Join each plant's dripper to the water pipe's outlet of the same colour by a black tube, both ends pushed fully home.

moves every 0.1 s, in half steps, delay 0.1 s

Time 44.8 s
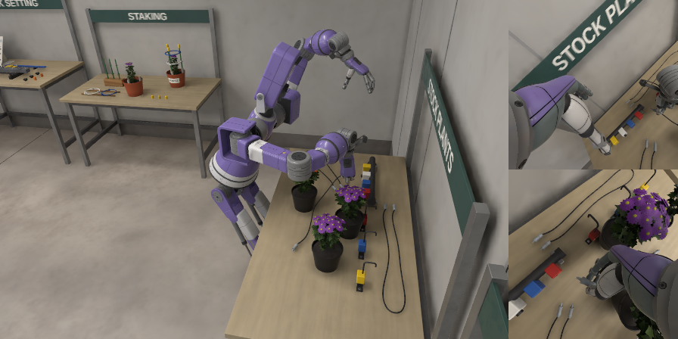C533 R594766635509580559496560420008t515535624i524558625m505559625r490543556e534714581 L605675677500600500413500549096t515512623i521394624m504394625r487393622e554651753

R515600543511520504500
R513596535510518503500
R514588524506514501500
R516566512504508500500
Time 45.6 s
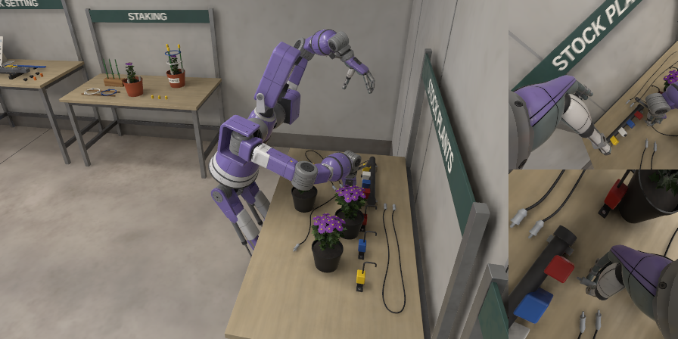C533 R601794644516575564481566427008t515535624i524558625m505559625r490543556e538730590 L605675677500600500413500549096t515512623i521394624m504394625r487393622e554651753

hold
R505496498501506503500
R510494499502512505500
R513492501502512505500
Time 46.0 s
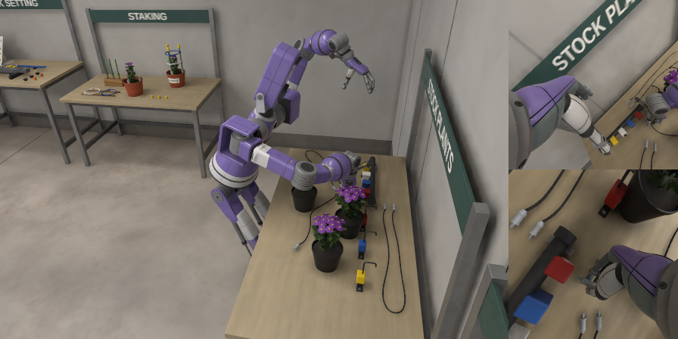C533 R601794644517575564480566427008t515535624i524558625m505559625r490543556e538730590 L605675677500600500413500549096t515512623i521394624m504394625r487393622e554651753

R512494500502512505500
R513496498
R513498498
R514498496
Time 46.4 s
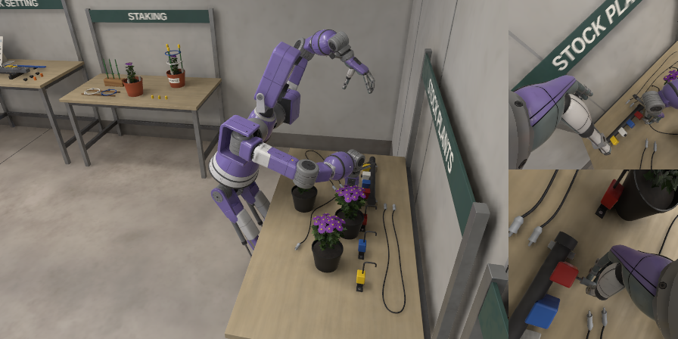C533 R604793644519575563472566430008t515535624i524558625m505559625r490543556e540729592 L605675677500600500413500549096t515512623i521394624m504394625r487393622e554651753

R511498497
R508498498t503515495i498491497
R505498498
hold
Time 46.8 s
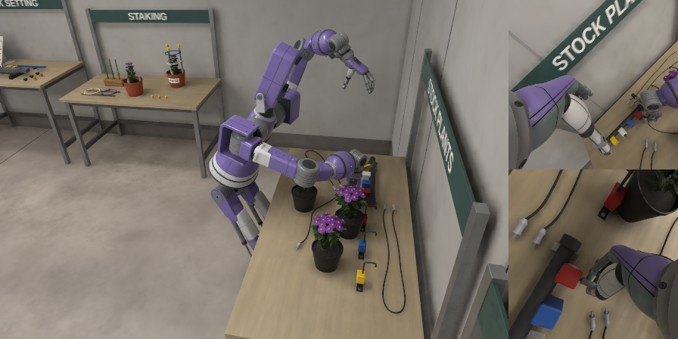C533 R606793644519575563471565430008t515535624i524558625m505559625r490543556e541729594 L605675677500600500413500549096t515512623i521394624m504394625r487393622e554651753

hold
R505500498t504525490i498486495m500488494r500500501
R510500499t505535482i497481491m500483490
R513500498i496481491
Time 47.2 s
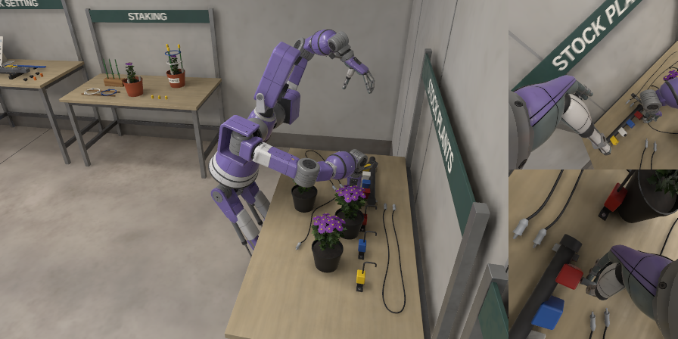C533 R606793644519575563471565430007t515536624i524558625m506559624r490543556e541729594 L605675677500600500413500549096t515512623i521394624m504394625r487393622e554651753

R515498497t506536481i495480491m498482490
R519496499m496482491r500500499
R514498499t509537481
R514496499t511538480i502482492m497484493
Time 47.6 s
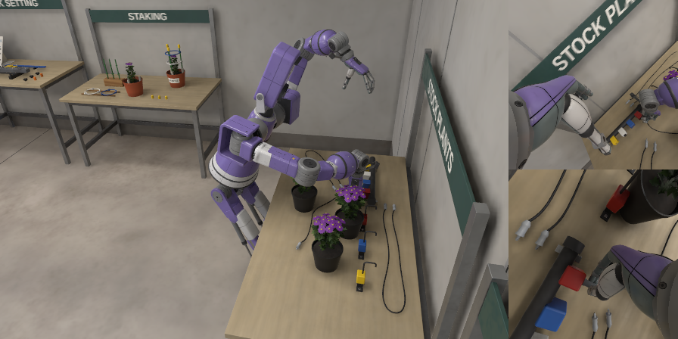C533 R608793643518576563471565430007t510535624i516557625m505558624r490543556e542729596 L605675677500600500413500549096t515512623i521394624m504394625r487393622e554651753

hold
R513498498
Rt512536481i502480491m500482490
R514498499
